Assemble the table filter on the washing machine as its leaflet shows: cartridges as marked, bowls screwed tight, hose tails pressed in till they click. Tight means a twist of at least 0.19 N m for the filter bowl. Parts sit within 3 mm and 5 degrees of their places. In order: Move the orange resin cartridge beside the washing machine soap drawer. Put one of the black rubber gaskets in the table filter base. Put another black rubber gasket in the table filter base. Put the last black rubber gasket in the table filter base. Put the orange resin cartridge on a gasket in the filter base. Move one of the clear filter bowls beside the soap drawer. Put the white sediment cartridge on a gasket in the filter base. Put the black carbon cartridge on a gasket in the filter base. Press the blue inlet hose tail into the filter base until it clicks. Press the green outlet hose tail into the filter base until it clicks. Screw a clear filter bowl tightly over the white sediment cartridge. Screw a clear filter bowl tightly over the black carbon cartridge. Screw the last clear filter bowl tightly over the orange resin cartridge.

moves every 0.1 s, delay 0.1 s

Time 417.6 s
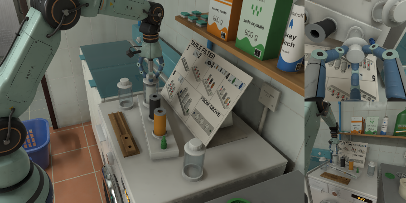C533 R497622486501600500512500599032t500476646i522512645m480511646e435541429

R499501501501556500500
R499501502500556501500
R499501502500557501500
R499501502501557500500
R499501502501556499500
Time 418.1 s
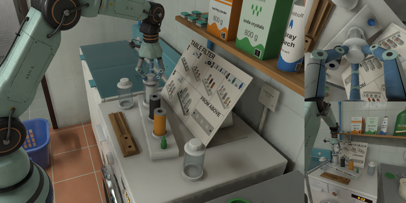C533 R497622486500600500593500537032t500476646i521513645m480511646e435541429

R500501502500558500500
R500501502500557500500
R500501502500557500500
R500501502501557500500
R500501502501556500500
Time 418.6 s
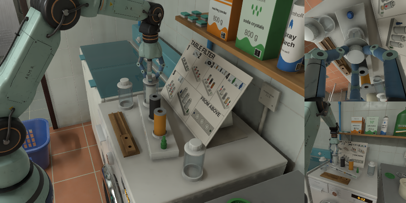C533 R497622486500600500576500436032t500477646i521514645m479512646e435541429

R500501501500556500500
R500501501500557500500
R500501501500558500500i483490492m520490491
R500501501500555500500
R500501501500544500500
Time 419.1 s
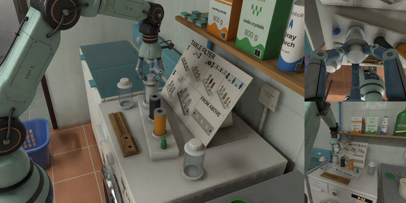C533 R497622487500600500470500405032t500477646i522513646m480512646e435541428

R500501500500531500500t500510496i486493494m515492494
R500501500500518500500t500503499i495498498m505497498
R500501500500507500500t500499500i500501500m499500500
R500501500500499500500t500497500i502502500m497501500
R501501500500491500500t500495500i503503500m495502500
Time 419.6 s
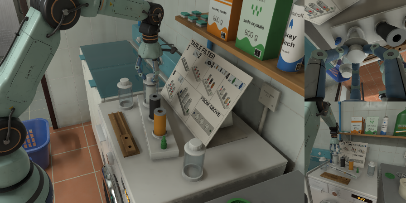C533 R497622487500600500443500418035t500475646i524514646m480513646e435541428

R501501500500471500500t500493500i505503500m493503500
R500500500500451500500i503502500m492504500
R500500500500444500500t500497501i501500501
R500500500500442500500
R500500500500442500500m501500500
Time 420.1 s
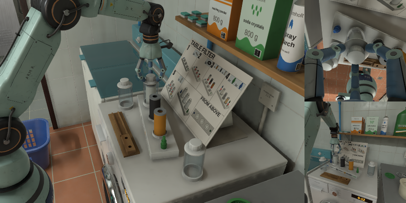C533 R497622487500600500514500401049t500468646i528516646m471517646e435541429

R500500500500441500500
R500500499500441500500
R500500499500441500500
R501500500500441500500
R501500500500442500500
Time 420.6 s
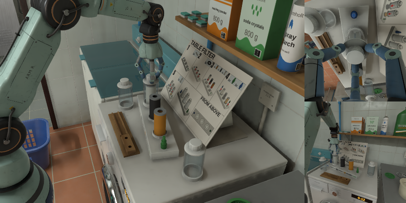C533 R497622487500600500595500470048t500468647i527516647m472516646e435541429

R500500500500441500500
R500500500500442500500
R500500500500442500500
R500500500500441500500
R500500500500441500500
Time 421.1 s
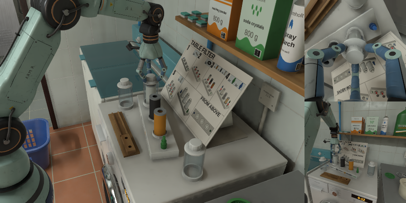C533 R497622487500600500569500572048t500468647i527516647m472516646e435541428

R500500500500441500500
R500500500500441500500
R500500500500441500500
R500500499500442500500
R500500499500442500500
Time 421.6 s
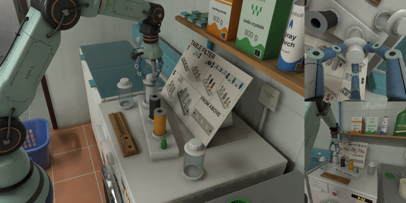C533 R497622486500600500465500594048t500468647i527516647m472516646e435541428

R500500500500441500500
R500500500500442500500
R500500500500441499500
R500500500500442499500
R500500500500441500500
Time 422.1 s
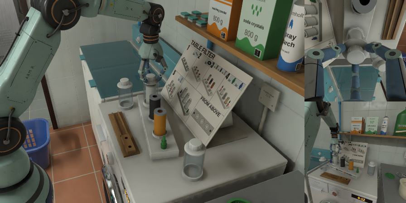C533 R497622486500600500400500509048t500468647i527516647m472516646e435541428

R501500500500445500500t500506500i495497500m503498501
R501500500500466500500
R500500500500489500500t500506500i498499500m504497500
Rt500506500i501499500m500500499
Rt500506499i501500499
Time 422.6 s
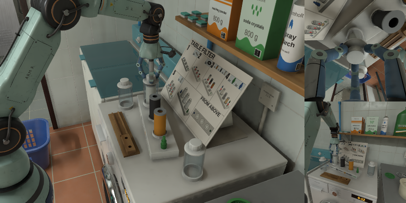C533 R498622486500600500415500447041t500475647i525515647m474515647e436541428

Rt500503499i495497499m504498499
Rt500506498i491494497m509495498
Rt500505498
hold
hold
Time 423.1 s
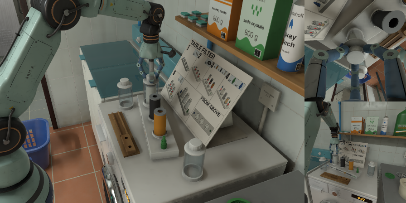C533 R498622486500600500415500448034t500477647i522512646m477513646e435541428

Rt500506498i494497498m507496498
R500501500500504500500t500507497i493496497m508496497
R500501500500524500500t500508497i492496497m509495497
R500501499500545500500t500508496i491495496m509494495
R500500499500555500500t500509496i489495495m510493495
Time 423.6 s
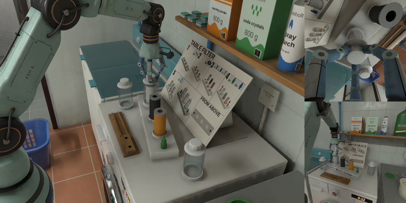C533 R498622486500600500404500470033t500477646i522512646m478513646e435541428

R500500500500557500500t500510496i488494495m511492495
R500500500500557500500t500511496m512491495
R500500501500557500500t500511495i486493494m513491494
R500500501500558500500t500512495i485493494m514490494
R500500501500557500500t500513494i484492493m514489493
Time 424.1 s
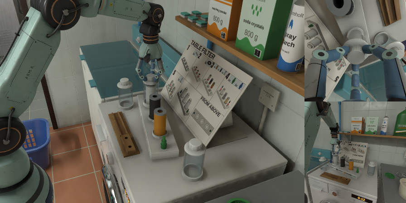C533 R497623486500600500429500571032t500477646i522511646m479513646e435541428

R500500501500557500500t500514494i483492492m515489492
R501500501500557500500
R501500501501557500500
R501500501501558500500
R501500501500558500500
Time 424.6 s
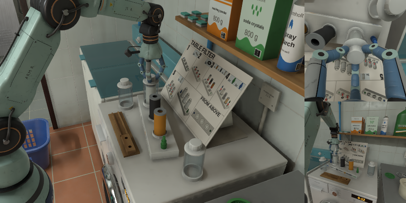C533 R497623486500600500529500596032t500477646i522511646m479512645e435541428

R501500501500558500500
R502500500500557500500
R502500500500557500500i482493492m514489492
R502500500500557499500
R502500500500557499500
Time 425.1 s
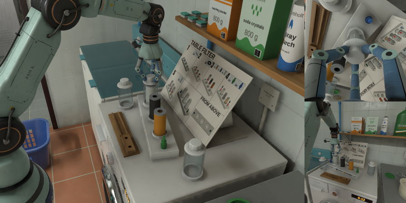C533 R497623486499600500598501518032t500477646i522511645m478512645e436541429

R502500499500558500500
R502500499500557500500
R501500499500557499500
R501500499500557499500i484493493m515489492
R501500499500557500500
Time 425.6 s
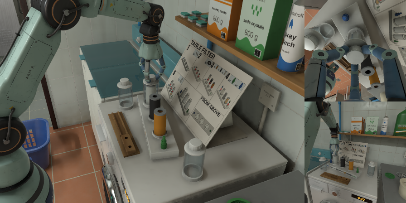C533 R497623487500600500562500421032t500477646i521511645m478511645e435541428

R501500499500557500500
R501500499499556500500
R500500499499555500500
R500500499500545500500
R500500499500533500500t500511495i488494495m512492494
